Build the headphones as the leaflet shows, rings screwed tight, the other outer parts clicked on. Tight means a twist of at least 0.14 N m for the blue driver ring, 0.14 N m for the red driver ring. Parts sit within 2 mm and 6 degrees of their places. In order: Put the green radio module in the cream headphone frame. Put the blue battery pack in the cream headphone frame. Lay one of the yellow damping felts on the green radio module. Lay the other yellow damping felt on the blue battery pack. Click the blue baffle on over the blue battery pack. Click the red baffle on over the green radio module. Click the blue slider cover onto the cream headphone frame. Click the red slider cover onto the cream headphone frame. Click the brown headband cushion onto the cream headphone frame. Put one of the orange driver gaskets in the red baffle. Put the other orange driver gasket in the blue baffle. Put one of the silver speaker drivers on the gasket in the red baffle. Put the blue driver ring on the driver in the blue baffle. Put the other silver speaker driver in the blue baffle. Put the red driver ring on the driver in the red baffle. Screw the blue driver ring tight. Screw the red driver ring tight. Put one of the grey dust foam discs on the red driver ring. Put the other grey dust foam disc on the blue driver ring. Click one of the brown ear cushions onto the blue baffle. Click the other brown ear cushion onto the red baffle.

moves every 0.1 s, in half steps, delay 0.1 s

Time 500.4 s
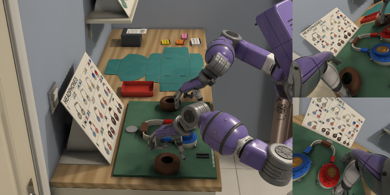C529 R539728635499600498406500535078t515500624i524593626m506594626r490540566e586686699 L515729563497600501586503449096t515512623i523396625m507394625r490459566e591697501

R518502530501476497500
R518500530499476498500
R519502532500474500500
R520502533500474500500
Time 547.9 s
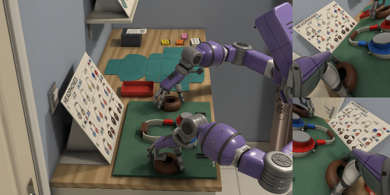C529 R521741669498600499409498460096t515488623i524606624m506606625r490540566e604709721 L514741564498600501586502449096t515512623i523396625m507394625r490459566e590704501

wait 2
Rt500506501i500496501m500495500 Lt500491502i501504501m500504500
Rt500512501i500491501m500489500 Lt500485502i501510501m500510500
Rt500514501i500488500m500487500 Lt500485501i500511500m500512500
Rt500501501i500496501m500487500 Lt499500500i500497499m500512500
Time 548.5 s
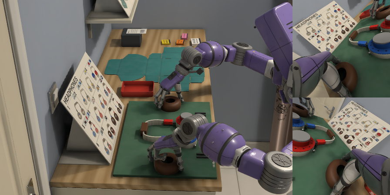C529 R521741669498600499409498460096t515491623i523602625m506601625r490540566e604709721 L514741564498600501586502449093t515507624i524399626m507398625r490459566e590704501

Rt500508504m500497500 Lt500497501i500498500m500501500
Rt500516506i500494503m500495501r500500497 Lt500489502i500502501m500503500r500500499
Rt500522505i500492502m500494501 Lt501478502i499508502m500504500r500500497
Rt500518503m500492500r500500497 Lt500479502i499508502m500508500
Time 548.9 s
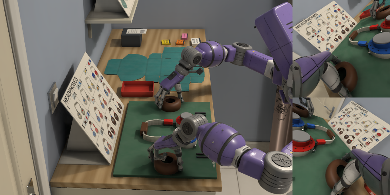C529 R521741669498600499409498460092t515493624i524600626m506599625r490540565e604709721 L514741564498600501586502449090t515506624i524400626m507401625r490459566e590704501

Ri499490501m500491500r500500497 Li499509502m499510501r500500497
Rt500514502i499490502m500490500r500500497 Lt500483501i499511502m500511500r500500497
hold
Rr500500497 Lt501482501i500509501r500500497
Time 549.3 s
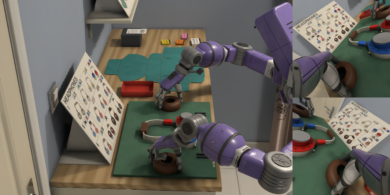C529 R521741669498600499409498460088t515496625i524599626m507599625r490540561e604709721 L514741564498600501586502449088t515503625i523400626m506401625r490459562e590704501

hold
Lt501480501i500507501r500499497
Rr500501498
hold
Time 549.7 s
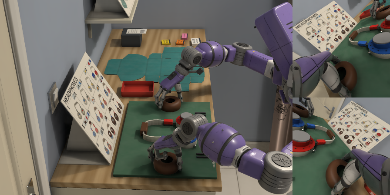C529 R521741669498600499409498460088t515496625i523599626m507598625r490540558e604709721 L514741564498600501586502449087t515504624i524401626m507401625r490459559e590704501

Lt500481502r500499498
Rr500501499 L500496500
L500486500
L501474502
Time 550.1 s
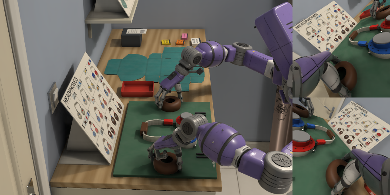C529 R521741669498600499409498460088t515496625i523599626m507598625r490541557e604709721 L514741564498600501586502449088t515503624i524401625m507401625r490458556e590704501

Rr499502499 L501464502
L504462507
L513462519500498500500
L519468532e494480508
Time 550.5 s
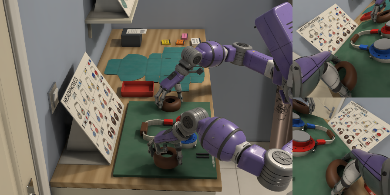C529 R521741669498600499409498460088t515496625i523599626m507598625r489543555e604709721 L514734564498600501586502449088t515503625i524401625m507401625r490458556e590702501

L523478543500498500500
L523484551500496500500
L527488554500496500500
L529486556500496500500
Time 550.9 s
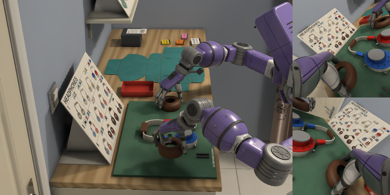C529 R521741669498600499409498460088t515496625i523599626m507598625r489544555e604709721 L519729572498600501587502451088t515503625i524401625m507401625r490458556e588699504

L529488556500496500500e484482520
L527488556500496500500
L526490552501496497500
L525494551501496497500
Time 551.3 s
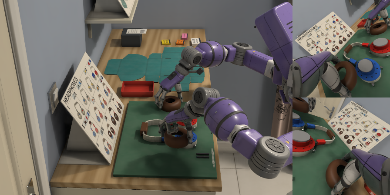C529 R521741669498600499409498460088t515496625i523599626m507598625r489544555e604709721 L525727584498600501589503454088t515503625i524401625m507401625r490458556e584695508

L525500549500496500500
L524506547500496500500
Rt501513502 L524508540500496500500e486488522
L520510533
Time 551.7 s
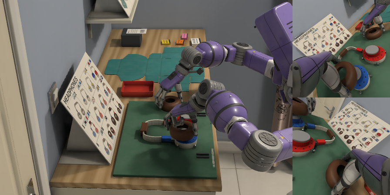C529 R521741669498600499409498460088t515496625i523599626m507598625r489544555e604709721 L530727594498600501590502457088t515503625i524401625m507401625r490458556e580693513

L516508528
L511506520500498500500
L506502511
hold
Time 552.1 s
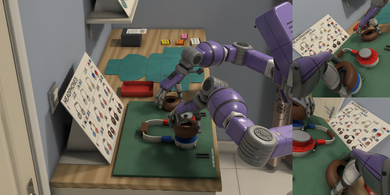C529 R521741669498600499409498460088t516495625i523598626m507598625r489544555e604709721 L533728600498600501591502458088t515503625i524401625m507401625r490458556e578692517

hold
hold
L500500500
Lt499482501i500508502m499510501r500499500
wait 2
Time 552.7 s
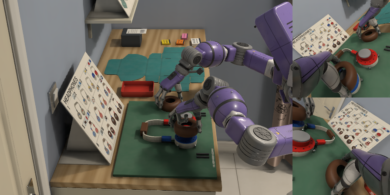C529 R521741669498600499409498460088t516495625i523598626m506598625r489544555e604709721 L534728600498600501591502459088t515503625i524400626m506401625r490457556e578692517

hold
L500502500
L500506500
L497508499
L497510499
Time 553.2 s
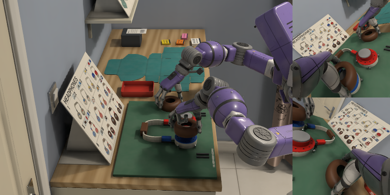C529 R521741669498600499409498460088t516495625i523598626m506598625r489544555e604709721 L534729600498600501591502459088t514503624i524401626m506401625r490457556e578692517

Rt499513502 L497510499t501482501m500511500
L500512500
L501512502
L501512502
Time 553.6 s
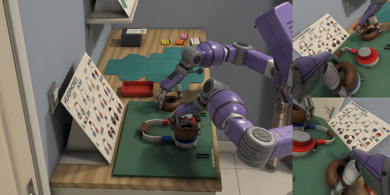C529 R521741669498600499409498460088t515495625i523598626m507598625r489544555e604709721 L533731600498600501591502459088t514503624i524401626m506401625r490457556e578693517

L500510500
L500508500
L500506500
L500504500
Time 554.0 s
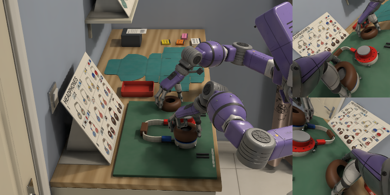C529 R521741669498600499409498460088t515495625i523598626m506598625r489544555e604709721 L533733600498600501591502459087t514503624i524401626m506401625r490457556e577694517

Lt502482501i499508501
hold
hold
hold
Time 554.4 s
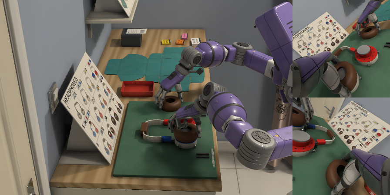C529 R521741669498600499409498460088t515495625i523598626m506598625r489544555e604709721 L533734600498600501591502459087t516503624i524401626m506401625r490457556e577695517

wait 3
L500502500t499482502i500508502
L500504500
L500504500
L500504500
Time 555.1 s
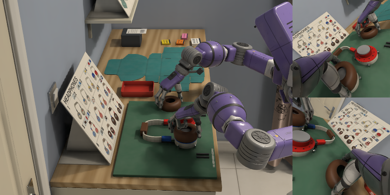C529 R521741669498600499409498460088t515495625i523598626m507598625r489544555e604709721 L533734600498600501591502459088t515503624i524401626m506401625r490457556e577695517

hold
L500502500
hold
L500502500
hold
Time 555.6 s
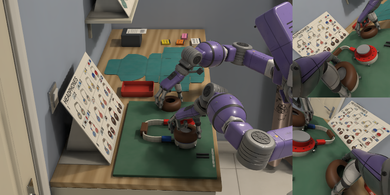C529 R521741669498600499409498460088t515495625i523598626m507598625r489544555e604709721 L533735600498600501591502459088t515504625i524401626m506401625r490457556e577695517

L500504500
hold
Rt501513502m499492501 L500504500
hold
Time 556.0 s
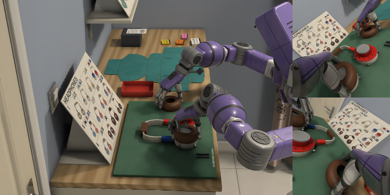C529 R521741669498600499409498460088t515495625i523598626m507598625r489544555e604709721 L533735600498600501591502459088t515504625i524401626m506401625r490457556e577696516

L500504500
hold
L500502500
L500502500
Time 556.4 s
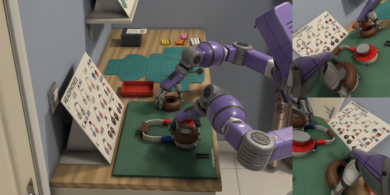C529 R521741669498600499409498460088t515495625i523598626m506598626r489544555e604709721 L533736600498600501591502459088t515504625i524401626m506401625r490457556e577696516

hold
L500504500
hold
L500504500
hold
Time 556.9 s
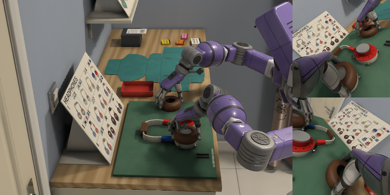C529 R521741669498600499409498460088t515495625i523598626m506598626r489544555e604709721 L533736600498600501591502459088t515504624i524401626m506401625r490457556e577696516

hold
hold
hold
L500504500
hold
L500506500
Rt499513502m500492500
L500508500
Lt502482501
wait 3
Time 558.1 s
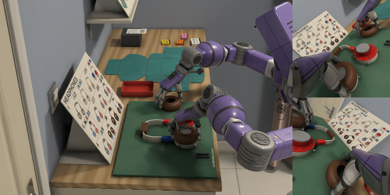C529 R521741669498600499409498460088t515495625i523598626m506598626r489544555e604709721 L533736600498600501591502459087t515504624i524401626m506401625r490457556e577696516

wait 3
L501504502
hold
L500502500
L500500500
L501498502
hold
L500496500
hold
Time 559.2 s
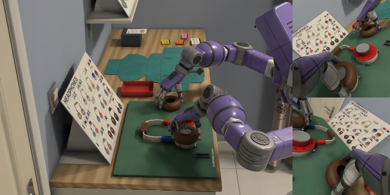C529 R521741669498600499409498460088t515495625i523598626m506598626r489544555e604709721 L533736600498600501591502459087t515504624i524401626m506401625r490457556e577696516

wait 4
Lt500481502i499507501
hold
hold
hold
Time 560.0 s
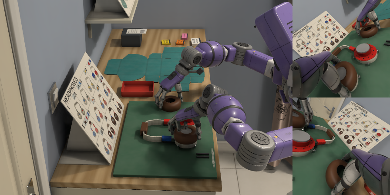C529 R521741669498600499409498460088t515495625i523598626m506598626r489544555e604709721 L533736600498600501591502458087t515504624i524401626m506402625r490457556e577696516

Lt500491501i500503501m500505500
L500500500t500500499i500500501m500501500
Lt500501500i500499500m500499500
Lt500502500i500499500m500498500
Li500499500m500498500
Lt500501500i500498499m500497500
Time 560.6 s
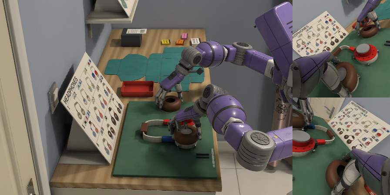C529 R521741669498600499409498460088t515495625i523598626m506598626r489544555e604709721 L533736600498600501591502459092t515507624i524399626m506400625r490457556e577696516

Lt500506499i500496499m500494500r500502504
Li500496499r500501505
Lt500504499r500501505
Lr500501505
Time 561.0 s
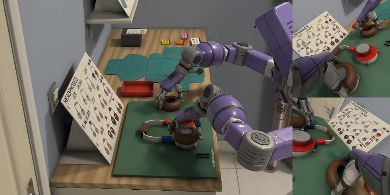C529 R521741669498600499409498460088t515495625i523598626m506598626r489544555e604709721 L533736600498600501591502459096t515512623i524395625m506395625r490458559e577696516

Lr500501505
Lr500501504
hold
hold
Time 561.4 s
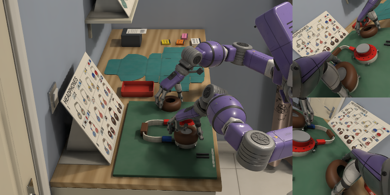C529 R521741669498600499409498460088t515495625i523598626m506598626r489544555e604709721 L533736600498600501591502459096t515513623i524395625m506394625r490459565e577696516

hold
hold
hold
hold
hold
hold
hold
hold
hold
hold
hold
Rt501513502
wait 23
Rt499513502i499491501m501492500
hold
hold
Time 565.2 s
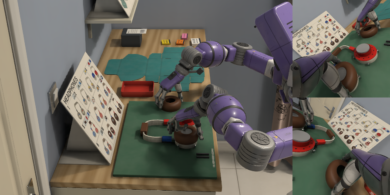C529 R521741669498600499409498460087t515495625i523598626m506597626r489544555e604709721 L533736600498600501591502459096t515513623i524395625m506394625r490459566e577696516

hold
hold
R500496500 L500494500
R500486500 L501484502e503484501
R500472500 L501472502
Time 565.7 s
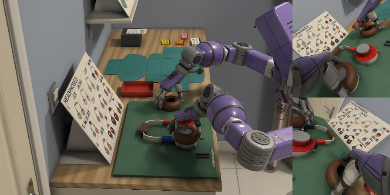C529 R521741669498600499409498460087t514495625i523597626m507597626r489544555e604709721 L533735600498600501591502459096t515513623i524395625m506394625r490459566e577696516

R500462500 L500464500
R503458495 L500458494
R507458483 L499454492
R515468468t501514502i499493501 L497460480500502500500
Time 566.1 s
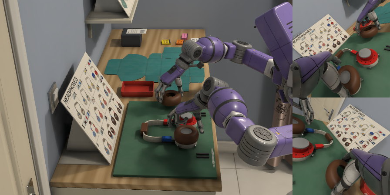C529 R522733668498600499409498460087t514495625i523597626m507597626r489544555e603706721 L533727600498600501591502459096t515513623i524395625m506394625r490459566e578692517

R520478453500502500500 L494470462
R522486446e485484488 L493482448500502500500
R522488440500502500500 L492488437500504500500
R523488442500502500500 L494492437
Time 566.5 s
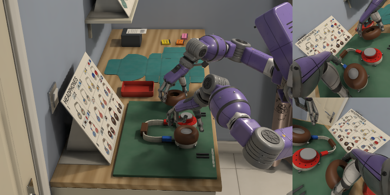C529 R526729658498600499408498461087t515495625i523597626m507597626r489544555e600704719 L532722591498600501590502457096t515513623i524395625m506394625r490459566e582691512

R525488441500504500500 L494492439500502500500e535506461
R525488441 L494494439500502500500
R523492442 L494494439500504500500
R521496444499502498500 L493496441
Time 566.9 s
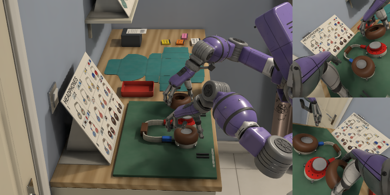C529 R530726646498600499407498463087t515495625i523597626m507597626r489544555e596701715 L531720578498600502589503455096t515513623i524395625m506394625r490459566e589693504

R522500446 L492496444499502498500
R518504454 L492498450
R516508459500500500500e484494482 L494498456
R512508466 L496498463
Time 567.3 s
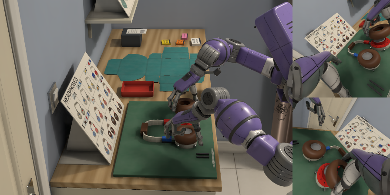C529 R534727636499600499407498464087t515495625i523597626m507597626r489544555e591700710 L529720567499600502589502454096t515513623i524395625m506394625r490459566e594696499

R511508471 L497500472
R508508480 L497502480
Ri500492502m499493501
hold
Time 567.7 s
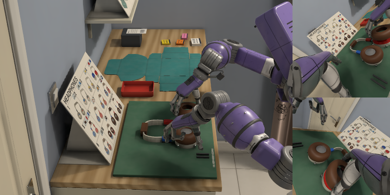C529 R536728630499600499407498464087t515495625i523597626m507597626r489544555e589699707 L529719562499600502589502454096t515513623i524395625m506394625r490459566e597697497

R500500500
hold
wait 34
R497502499501502502500
R497504497
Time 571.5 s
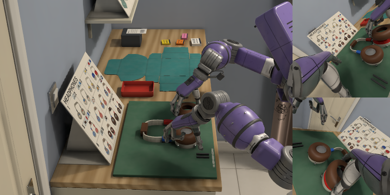C529 R536728630499600499407498464087t515495625i523598626m506597627r489544555e589699707 L529719562499600501589502454096t515513623i524395625m506394625r490459566e597697496

R497506497499500503500
R497508499
R498510501
R499512498
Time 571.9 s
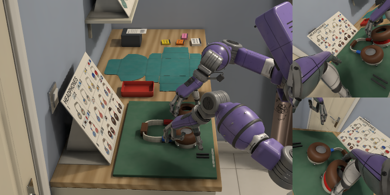C529 R536729630497600499407497464087t515495625i523598626m506597627r489544555e589700707 L529719562499600501589502454096t515513623i524395625m506394625r490459566e597697496

R499514498
R502512499
R500510500
R500508500 L502500499
